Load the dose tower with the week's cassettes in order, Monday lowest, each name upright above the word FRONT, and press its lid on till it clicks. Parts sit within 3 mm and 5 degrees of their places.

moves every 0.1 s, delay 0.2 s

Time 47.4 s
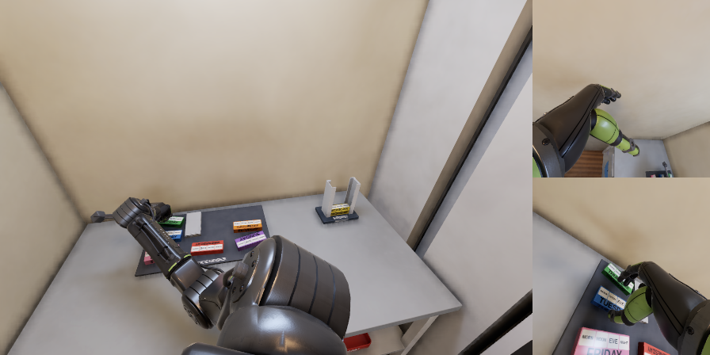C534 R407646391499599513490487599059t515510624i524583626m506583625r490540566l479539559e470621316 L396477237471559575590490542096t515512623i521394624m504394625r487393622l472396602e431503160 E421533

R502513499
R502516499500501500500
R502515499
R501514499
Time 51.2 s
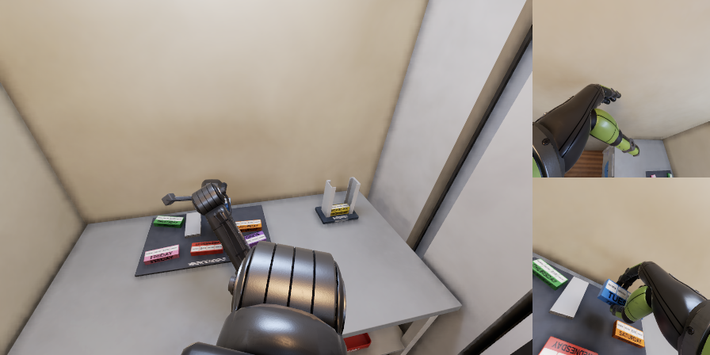C534 R456626401489593535491464593034t515520624i523569625m506569625r490542556l478542551e507632314 L396477236471559575590490542096t515512623i521394624m504394625r487393622l472396602e430503159 E421533

R550489509503499497500
R551489509502499496500
R550488509501500496500
R549488509500500496500
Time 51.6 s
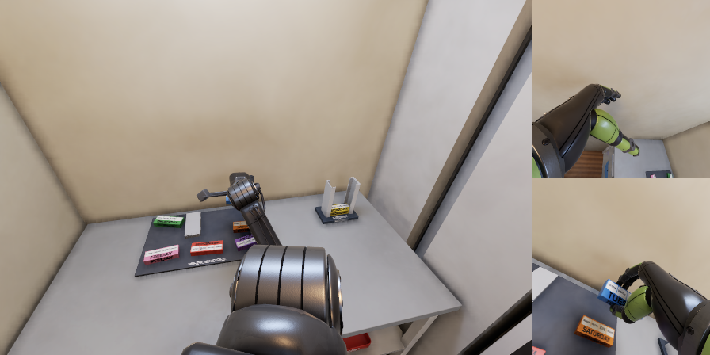C534 R478621405492591540488459590034t515520624i523569625m506569625r490542556l478542551e523630313 L396477236471559575590490542096t515512623i521394624m504394625r487393622l472396602e430503159 E421533

R548489509499500496500
R549489509498500496500
R550488510497500496500
R550489511496500497500
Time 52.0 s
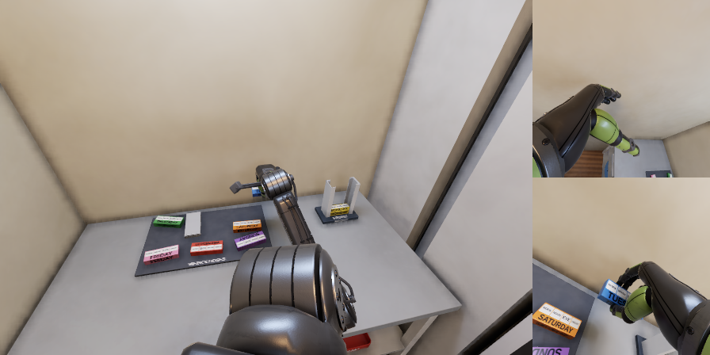C534 R500617410497591540485460590034t515520624i523569625m506569625r490542556l478542551e535625313 L396477236471559575590490542096t515512623i521394624m504394625r487393622l472396602e430503159 E421533

R551489511495500498500e526479508
R551488510494499498500e525477510
R550487510493499498500e520476512
R550487510493500499500t503538486r500501500
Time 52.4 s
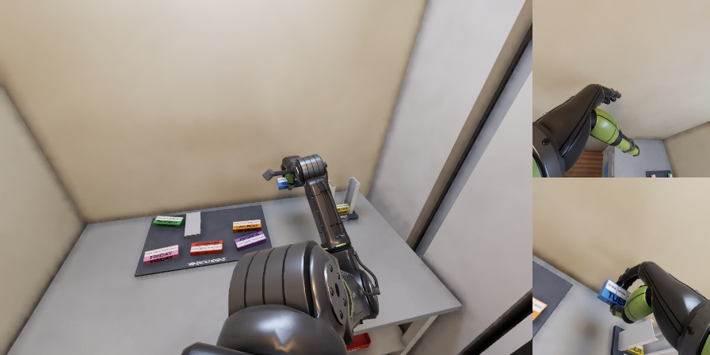C534 R522613415501594534483466593034t515520624i523569625m506569625r490542556l478542551e546617316 L396477236471559575590490542096t515512623i521394624m504394625r487393622l472396602e430503159 E421533

R550487511493500500500
R550490511493500501500
R549495511493499501500
R547502510493499501500
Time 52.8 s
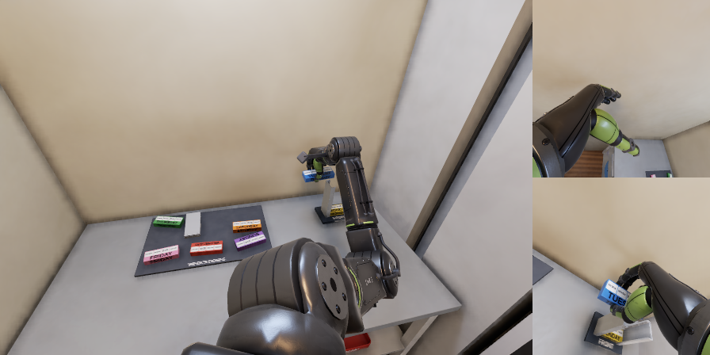C534 R547607420501597522481478596034t515520624i523569625m506569625r490543556l478542551e556604323 L396477236471559575590490542096t515512623i521394624m504394625r487393622l472396602e429503159 E421533

R537511507495500501500
R524518504497501501500
R512518502
R502512500500500500500
